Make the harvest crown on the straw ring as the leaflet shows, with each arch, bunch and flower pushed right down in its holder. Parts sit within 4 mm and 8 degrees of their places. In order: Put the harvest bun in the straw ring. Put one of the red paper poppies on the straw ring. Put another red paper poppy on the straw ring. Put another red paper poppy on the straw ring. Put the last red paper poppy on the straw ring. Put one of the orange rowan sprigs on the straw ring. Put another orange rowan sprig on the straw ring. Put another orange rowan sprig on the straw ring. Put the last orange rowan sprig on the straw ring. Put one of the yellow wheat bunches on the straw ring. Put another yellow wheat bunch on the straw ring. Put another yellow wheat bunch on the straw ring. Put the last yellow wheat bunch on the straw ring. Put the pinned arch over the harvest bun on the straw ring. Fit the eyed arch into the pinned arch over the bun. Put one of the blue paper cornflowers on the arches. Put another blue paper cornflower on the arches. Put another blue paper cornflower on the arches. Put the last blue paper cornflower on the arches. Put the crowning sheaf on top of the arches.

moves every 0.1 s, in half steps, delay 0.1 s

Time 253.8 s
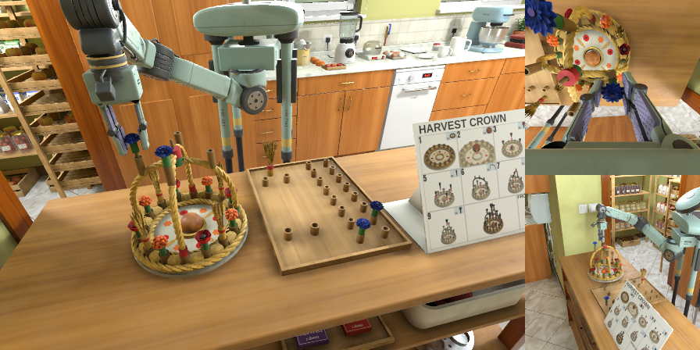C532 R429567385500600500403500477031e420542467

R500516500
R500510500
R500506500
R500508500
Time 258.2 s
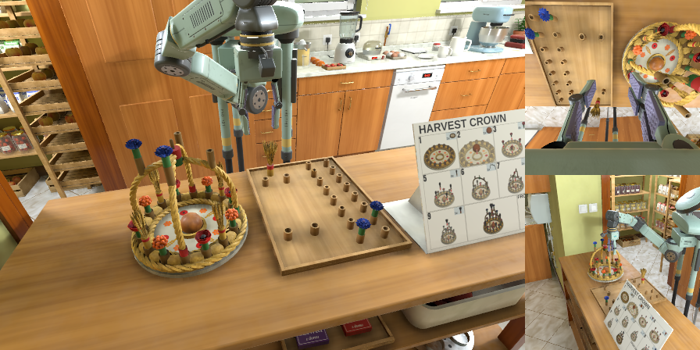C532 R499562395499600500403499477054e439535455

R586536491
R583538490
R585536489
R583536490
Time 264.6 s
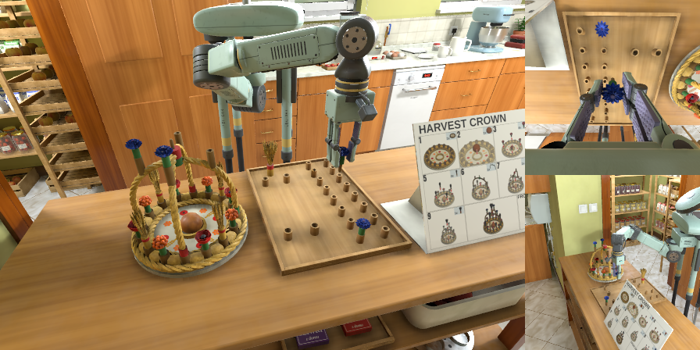C532 R540581395500600500403500477031e464541439

R414454521e434514517
R413462519
R413466519
R411470520
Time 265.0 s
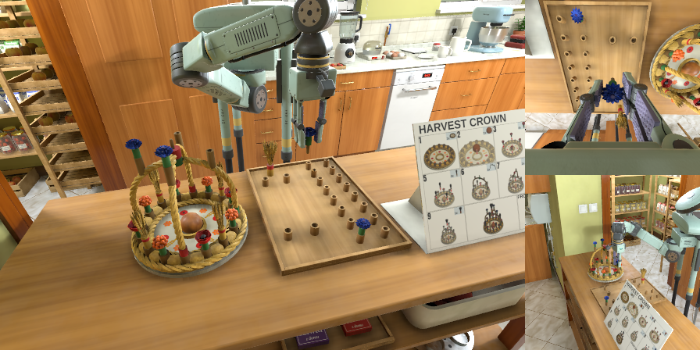C532 R521571399500600500403500477031e449541445

R407474522
R407474520
R407472520
R407472522e448492552
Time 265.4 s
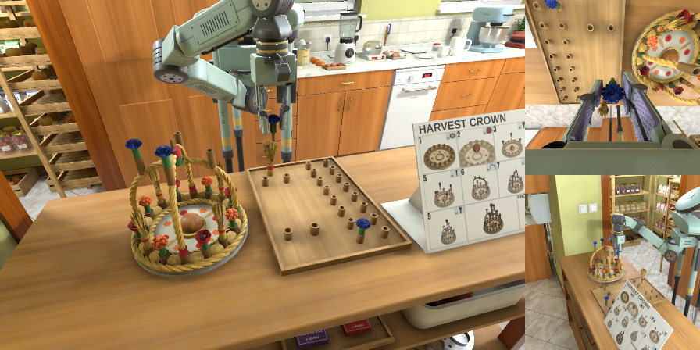C532 R501565404500600500403500477031e435540454

R407472522
R407474520
R405480514e460494553
R405486505e466488556
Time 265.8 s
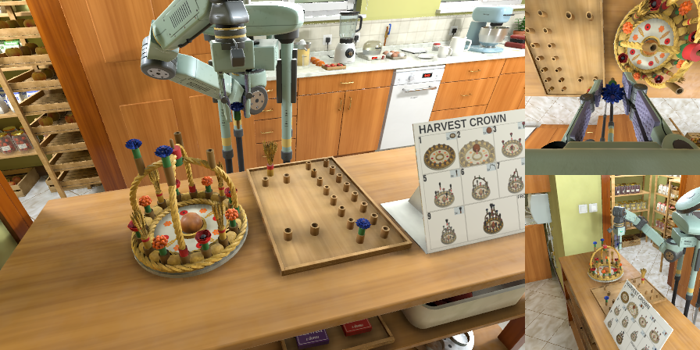C532 R480559409500600500403500477031e423539465

R407490499e473488551
R412496492e480494540
R417500488e485498531
R429502490
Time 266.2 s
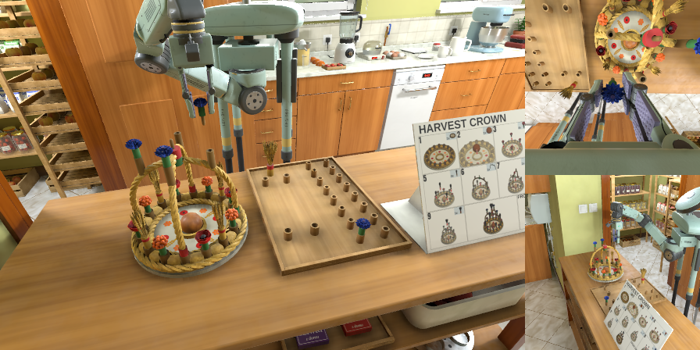C532 R459556409500600500403500477031e417537476

R442504492e490500519
R460512496
R477516499
R491512500
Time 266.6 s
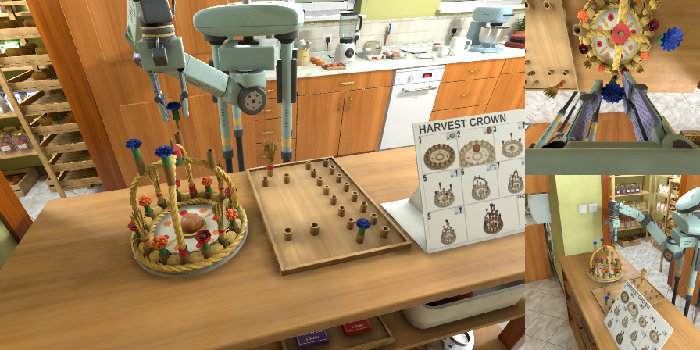C532 R446558407500600501403500477031e414538480

hold
R500500500
R500500500
R500502500
R503506501
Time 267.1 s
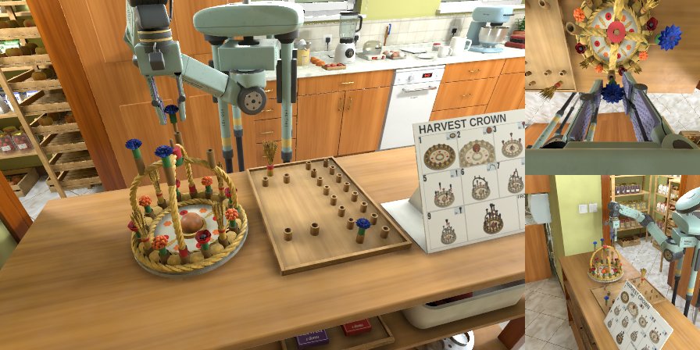C532 R445559407500600500403500477031e414539481

R503512501
R502518499
R502520499
R502520499
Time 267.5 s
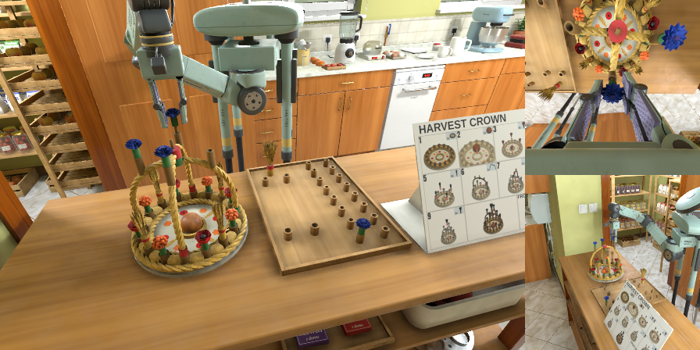C532 R446562407499600500403500477031e413540481

R502520499
R502516499
R500512500
R498506501
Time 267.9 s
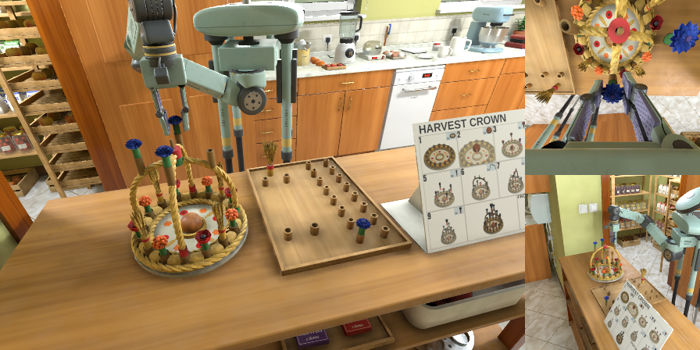C532 R446566407499600501403500477031e412542481

R498508501
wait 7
R498504501
R498500501500500500523
hold
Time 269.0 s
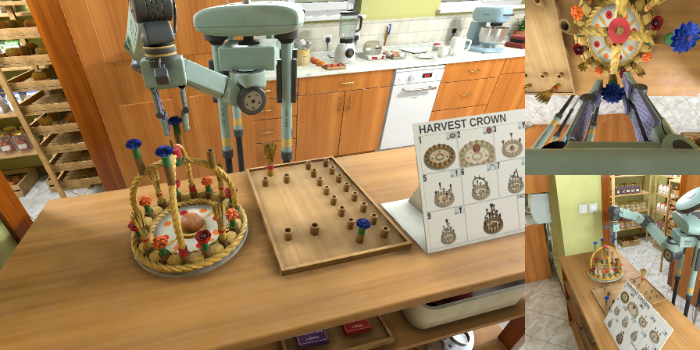C532 R446566407500600500403500477031e411542482

hold
hold
hold
hold
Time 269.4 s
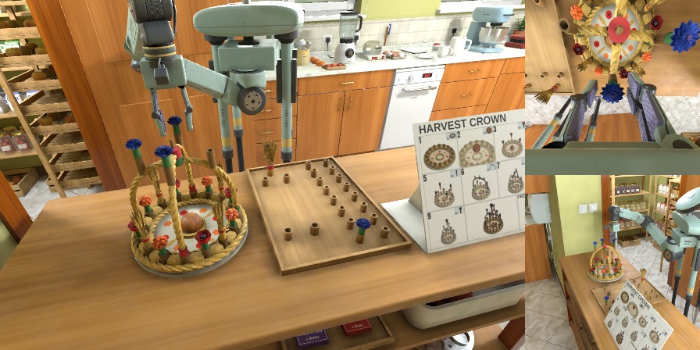C532 R446566407500600500403500477053e411542482

hold
hold
R502482499
R502462499
R500452500
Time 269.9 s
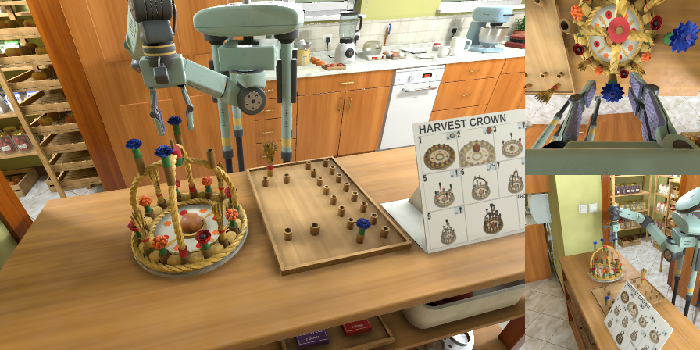C532 R446564407500600500403500477054e412541482

R498450501e520470499
R500460500
R503472501e518474504
R518488500
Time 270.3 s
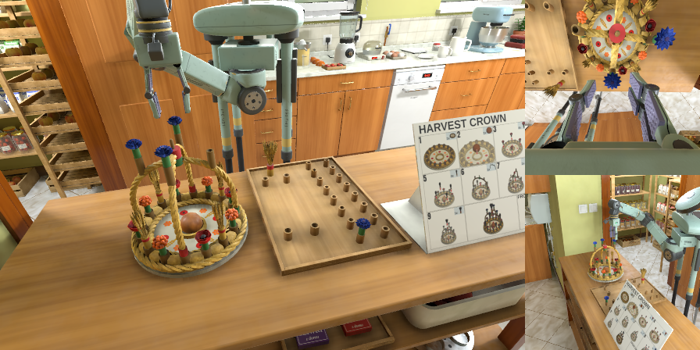C532 R446554407500600500403500477054e416536481

R537498496
R555504493
R571504492
R584506492e523496467
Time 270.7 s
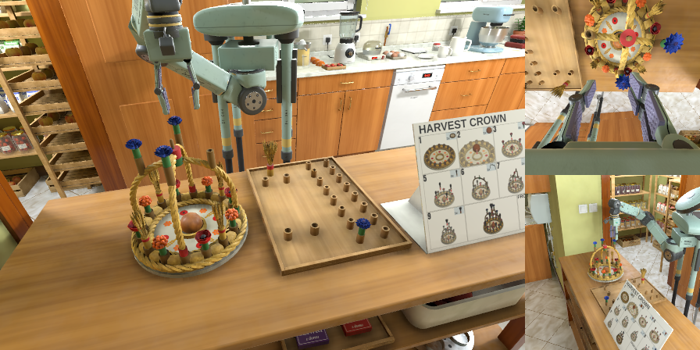C532 R453553406500600500403500477054e419532479

R593508492
R594516484e531502452
R593522478
R591528470e540510443
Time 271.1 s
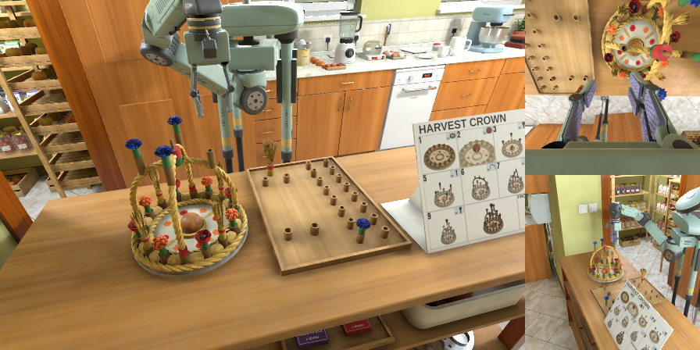C532 R473555404499600500403499477054e426532471

R590530466e542528430
R590534466
R588536469
R584534471
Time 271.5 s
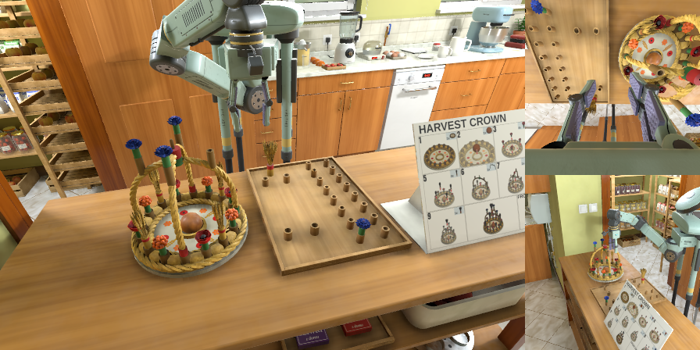C532 R493562397499600501403499477054e436535457

R583534469
R589538467
R590542464
R587544463
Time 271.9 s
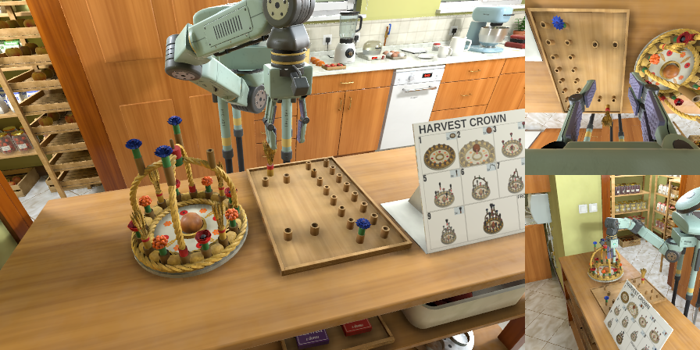C532 R512570391499600501403499477054e449537447

R580546462
R576550464
R576554464
R577552466
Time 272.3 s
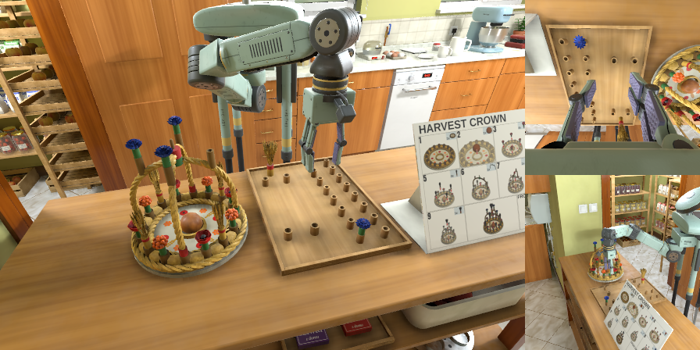C532 R531580383499600501403499477054e464543438

R577554466499500498503
R573564471499500498503
R561574474497500499497
R542582480
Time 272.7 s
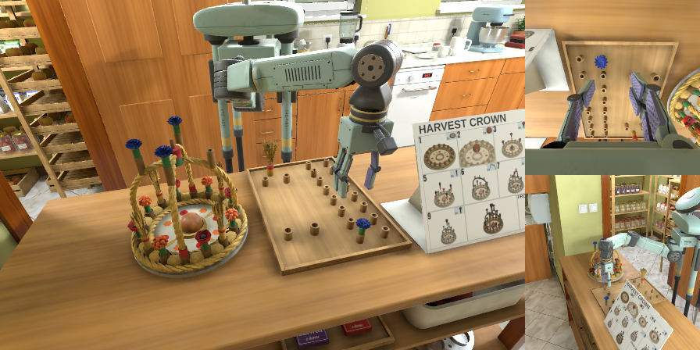C532 R548593376500600501403500477057e481550432

R519582485497500499495
R504576491
R498566496
R497554499
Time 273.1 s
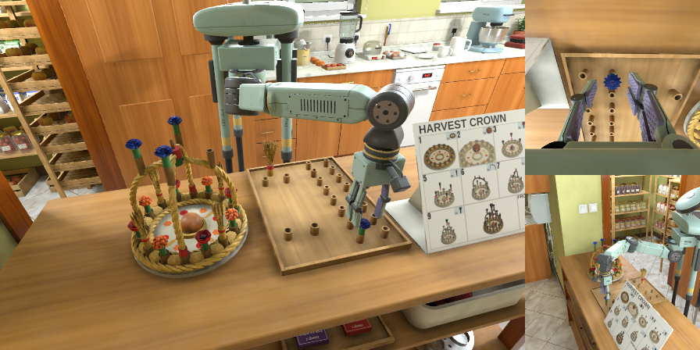C532 R554610373499600500403499477051e485559429

R498538501
R499522503
hold
hold
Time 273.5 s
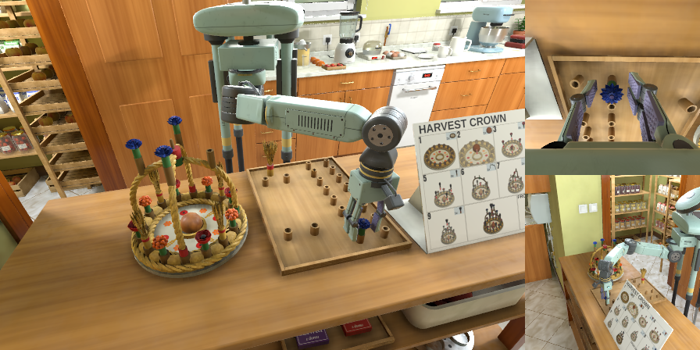C532 R554619373500600500403500477051e482563428

hold
hold
R501498502500500500497
R501498506
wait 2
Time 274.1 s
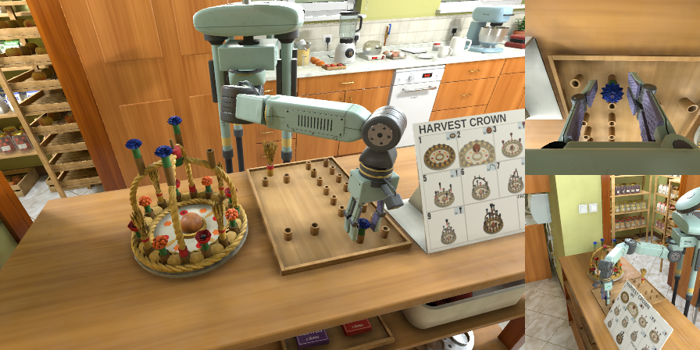C532 R554619374500600500403500477048e482562428

hold
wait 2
R500500500500500500480
hold
hold
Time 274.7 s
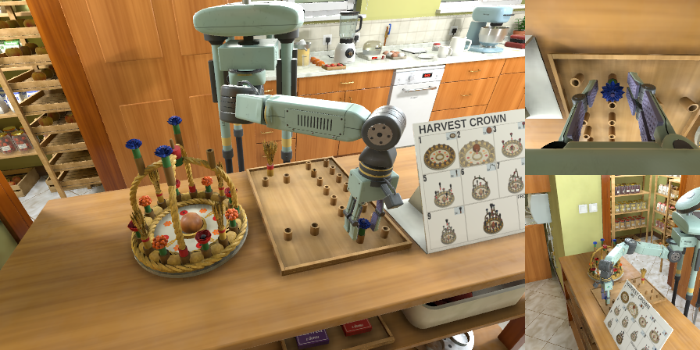C532 R554619374500600500403500477046e482562428

hold
hold
hold
hold
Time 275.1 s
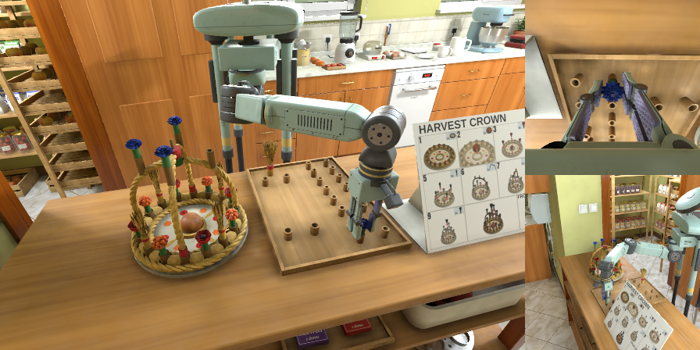C532 R554619374500600500403500477031e482562428

hold
R501494502
R501488502
R500482500
R502480499
R503478501
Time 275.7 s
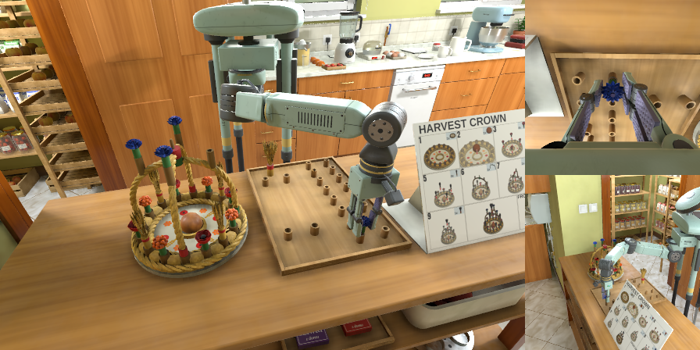C532 R554617374500600500403500477031e482561428

R501474502
R501470502
R500466500
R500456500
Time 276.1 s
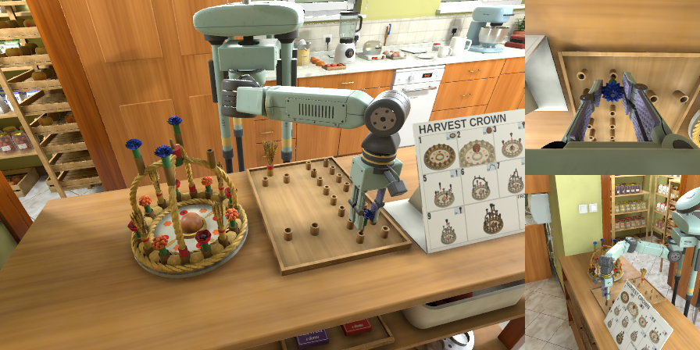C532 R554611374500600500403500477031e483559429

R496446502
R482438505
R463432508
R446430513
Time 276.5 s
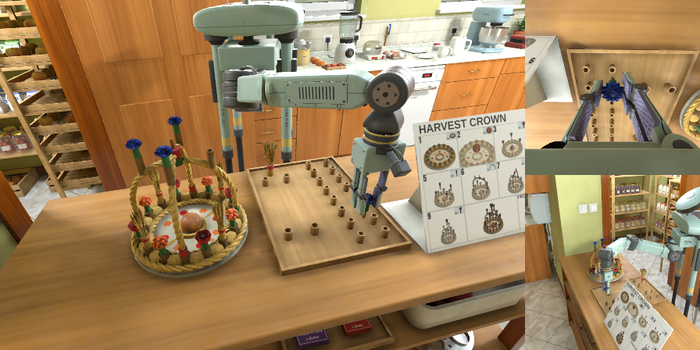C532 R553600375500600500403500477031e484553431

R438432519
R434434521
R432434525
R425442526
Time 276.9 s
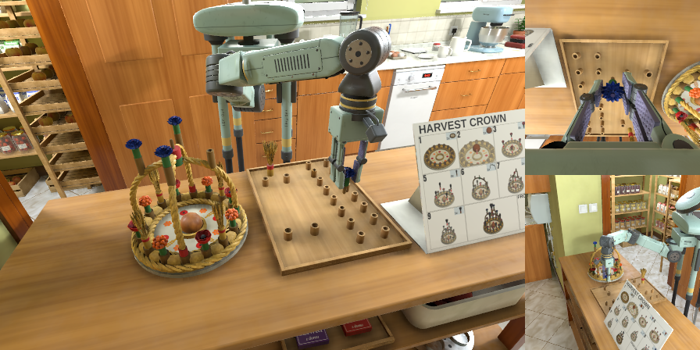C532 R540584378500600499403500477031e472545435

R421450526
R416454524
R415460522e440490527
R413464519
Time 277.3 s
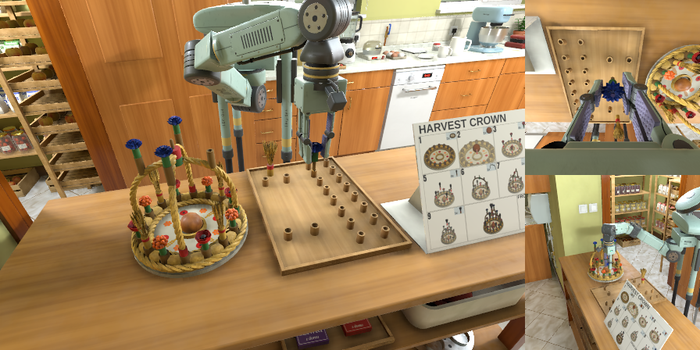C532 R522572384500600499403500477031e458539442

R413470514
R409470512
R407472513
R404476515
